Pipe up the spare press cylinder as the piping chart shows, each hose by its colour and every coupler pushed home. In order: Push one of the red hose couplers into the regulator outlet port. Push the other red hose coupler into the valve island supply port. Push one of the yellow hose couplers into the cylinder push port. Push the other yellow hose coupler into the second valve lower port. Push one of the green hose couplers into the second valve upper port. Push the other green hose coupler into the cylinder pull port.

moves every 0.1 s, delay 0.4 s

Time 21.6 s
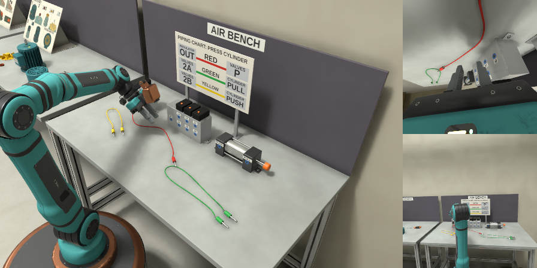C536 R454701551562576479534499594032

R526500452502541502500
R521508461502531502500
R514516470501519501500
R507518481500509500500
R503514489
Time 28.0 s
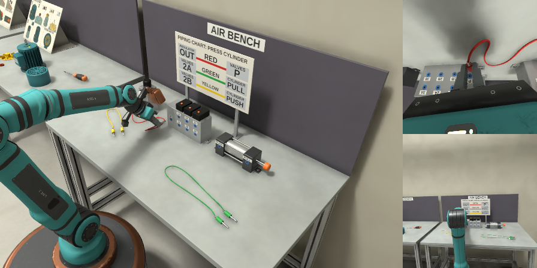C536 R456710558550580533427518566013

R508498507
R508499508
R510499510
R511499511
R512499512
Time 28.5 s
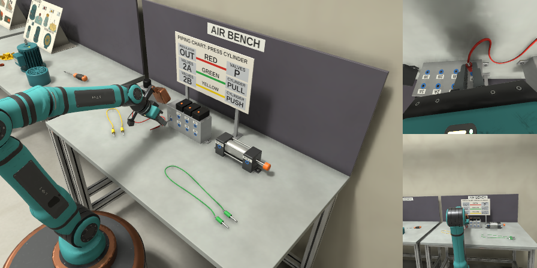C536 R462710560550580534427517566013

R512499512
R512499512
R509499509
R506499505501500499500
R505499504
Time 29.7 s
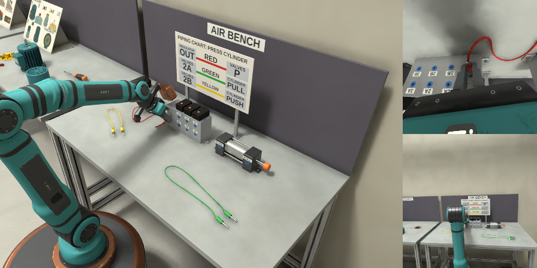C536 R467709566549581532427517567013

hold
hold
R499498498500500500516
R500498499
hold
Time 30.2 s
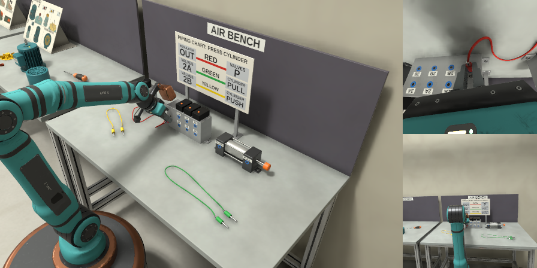C536 R467710566550580534427517567013

R498496499
R493488495
R486479491500502500500
R477475491501512501500
R470478495501523501500
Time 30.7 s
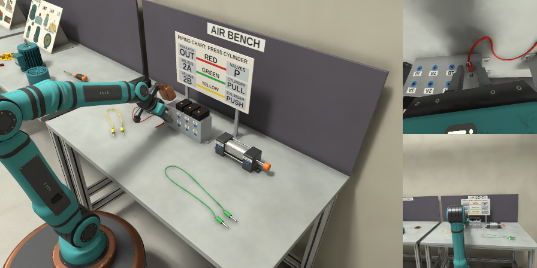C536 R467709565550580534427517567029

R468486500502532502500
R468493503502537502500
R467498504503540502500
R466500505503541501500
R464500504503542501500
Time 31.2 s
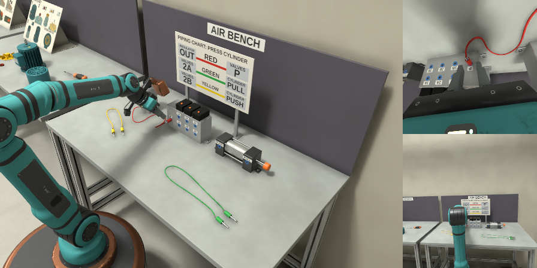C536 R458701563554580525440516578029

R464499504503542501503
R463500504503542501500
R462500505503542500500
R462500505502542500500
R462500506502542499500
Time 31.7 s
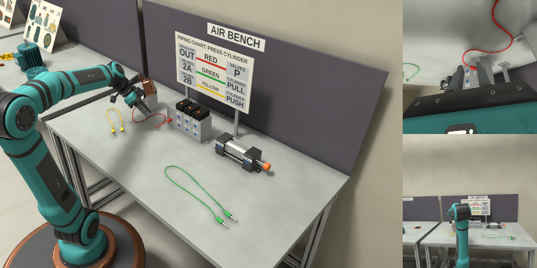C536 R442700565558581491503509600029

R462499506502542499500
R461499506502541499500
R461500506502541499500
R463502505502539498500
R472509500500531498500
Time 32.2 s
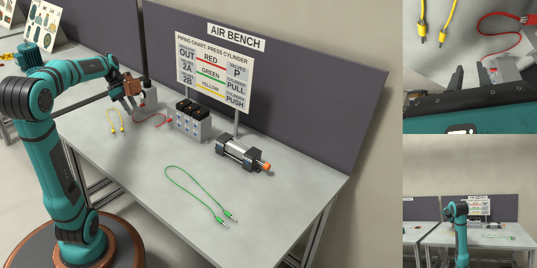C536 R425700567543582462562504578032

R484517494499521499500
R494518491498511500500
R499514492
R500508495499502500500
R500504497
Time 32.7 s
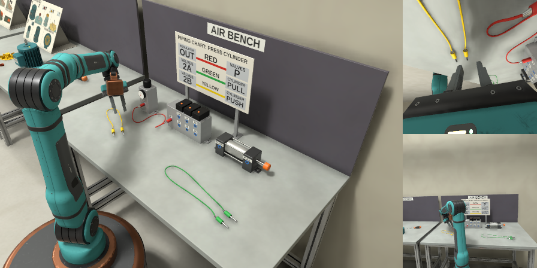C536 R411702569523582447592499539032

R500502498
hold
hold
hold
R502507494
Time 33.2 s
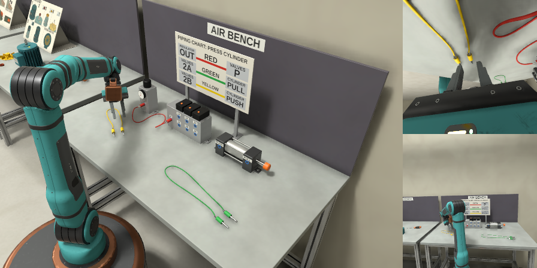C536 R411708566519581444595500532032

R504515490500501500500
R506521487
R505521487
R504518488
R502513490
R502508493
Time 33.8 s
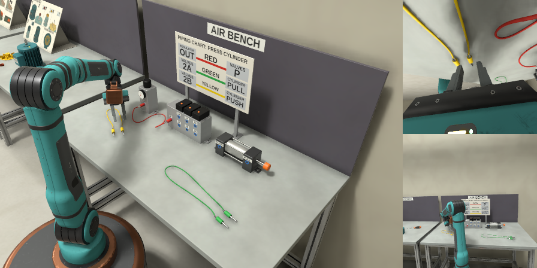C536 R412711564519581444595500532032

R501505495
hold
hold
hold
R500499499500500500468
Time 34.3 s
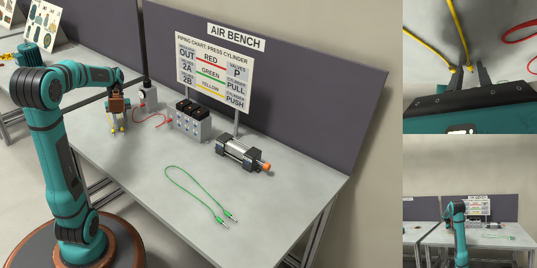C536 R414718560519581444595500532032

hold
hold
hold
hold
hold
R500485498
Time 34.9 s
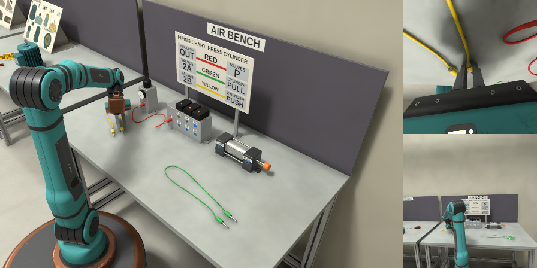C536 R414719560519581444595500532013

R504473496501497500500
R521470485501487500500
R540478473500474500500
R554488464500465500500
R559493460500461499500
R561496460500460499500
R561496460500459498500
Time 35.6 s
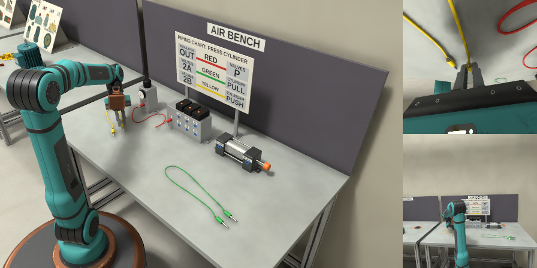C536 R416712559521581446593500536013

R559497462501460498500
R555496464501461498500
R549497467501465498500
R544497471500469498500
R540498474501472498500
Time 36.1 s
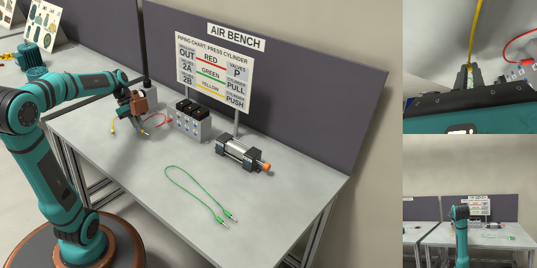C536 R442709543546582465559501581013

R537497476501473499500
R534497476501475499500
R532497477500476499500
R531498479500477499500
R530498480500478499500
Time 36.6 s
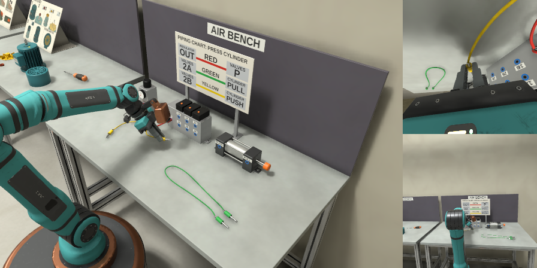C536 R466709528558582496506500600013

R529498480500479499500
R529498479500480499500
R528498479500480499500
R529497479500479499500
R530498479500478499500
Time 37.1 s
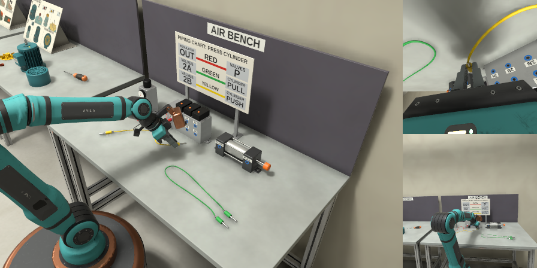C536 R480708518555582518470500595013

R532498479500477499500
R533499483500479499500
R533502493500484499500
R530505503500491500500
R522505508500496500500
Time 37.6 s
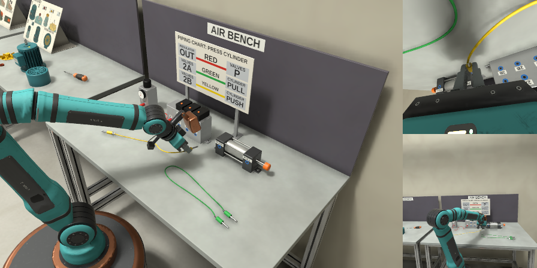C536 R492708510548581533443500582013

R513503507
R506501504
R503500502
hold
hold
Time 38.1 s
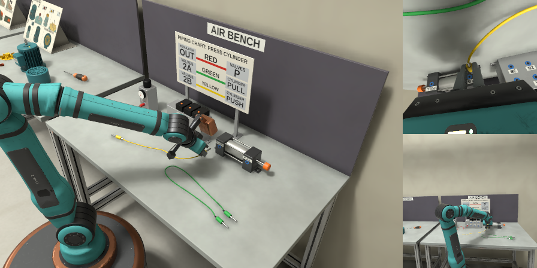C536 R507709508539581543427500568013

hold
hold
R506499500
R512499500
R515499501
R513499504501500499500
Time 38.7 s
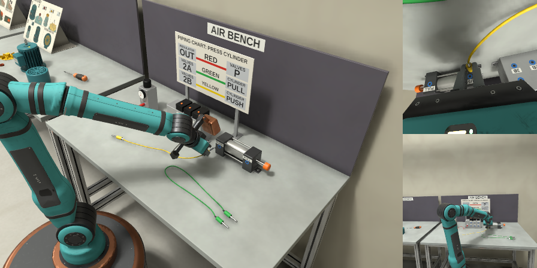C536 R508710509540581543427500568013

R510499506
R508498507
R508498509
R509498511
R511499512500500500500
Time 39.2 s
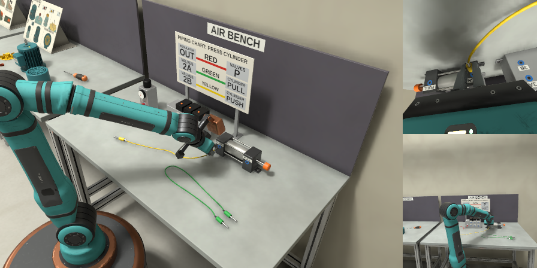C536 R514710511540581544427500568013

R511499512
R511499511
R511499511
R509499509
hold
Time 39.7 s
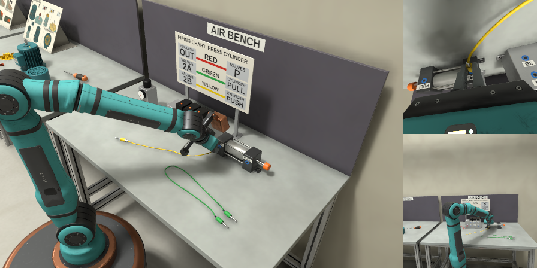C536 R517709514540581544426500568013

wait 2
R501499501
R499499499
R498499498
R498499498
hold
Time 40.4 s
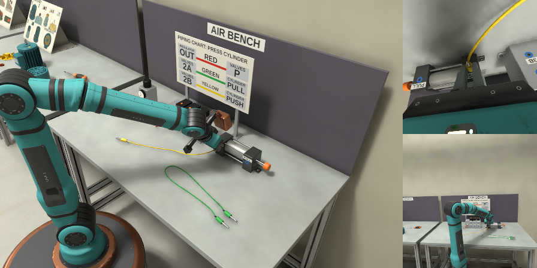C536 R519709517539582543426499567013

hold
hold
R499499499500500500516
hold
R499498499
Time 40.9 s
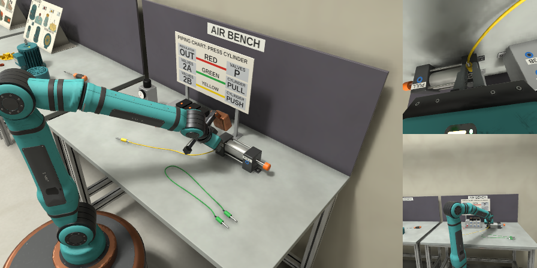C536 R519710517540580544426500568013

R498495499
R493486494
R485477491500498500500
R469475496501487499500
R453480505502474498500
R441489515503463498500
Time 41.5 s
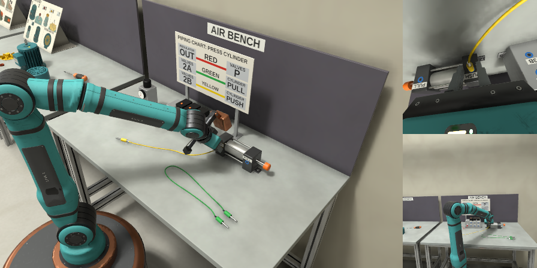C536 R519709516540581544426500568029

R436495521504458498500
R434500524505456499500
R433501523505456500500
R433501522505455501500
R432500521505455502503
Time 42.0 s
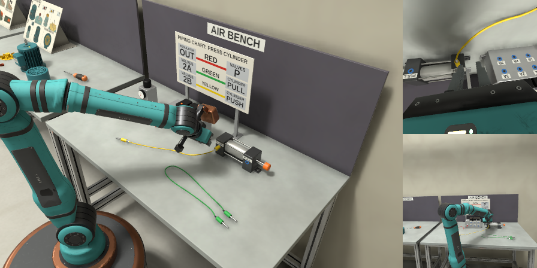C536 R505701516529579554412500547029

R432501519505455502500
R432501518505455503500
R433501517504455504500
R433501516504455504500
R434501515503455505500
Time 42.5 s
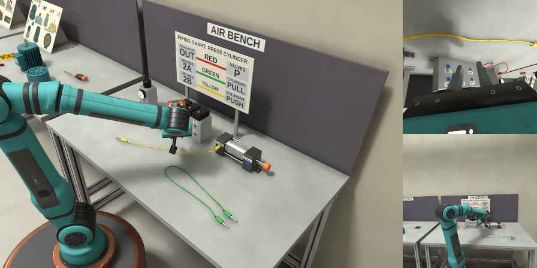C536 R475701526488575565402501481031

R436501513503457505500
R447508512502466504500
R459514509501477503500
R474516507
R484513504500495502500
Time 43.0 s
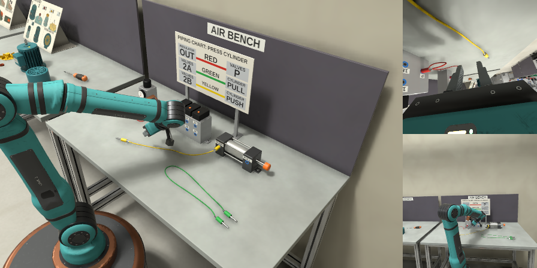C536 R445702534446570546436501423032

R492508502
R496505501
hold
hold
hold
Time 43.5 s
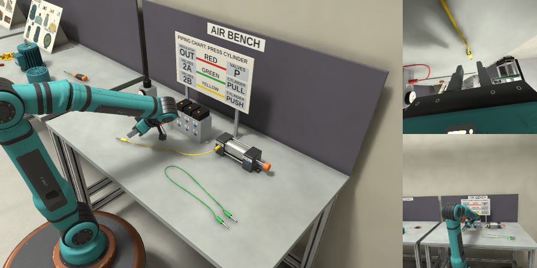C536 R428708538430567526465500406032

R494506501
R488513503
R484518505500501500500
R483519506
R486516504
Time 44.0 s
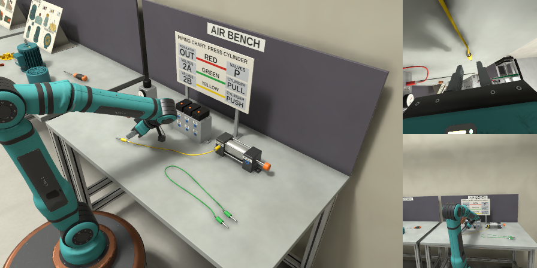C536 R427710538430567526465500406032

R489511503
R493506502
R495504501
hold
hold
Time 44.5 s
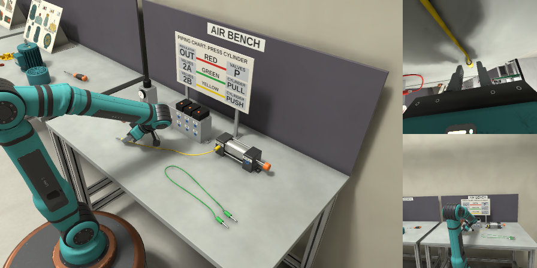C536 R421717540430567526465499406032

hold
R499499500501500500468
hold
hold
hold
hold
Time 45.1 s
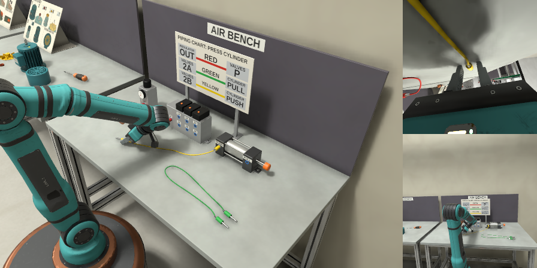C536 R420719541430567526465500406032

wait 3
R500485499
R503472499500504499500
R512470499500516499500
R523480500500530500500
R532490500500539501500
R535495499500543500500
